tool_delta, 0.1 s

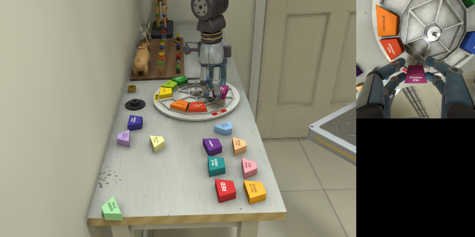R 88 484 923, 6 100 -3, 31 1 95, 40, tips 19 -28 146, 18 28 147, -18 28 146, -18 -29 147. Base. Camera 550, -2 54 84, 100 5 0

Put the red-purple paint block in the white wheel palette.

R494516501501500516501t500500500i500500500m500486496r500513496 B500500500
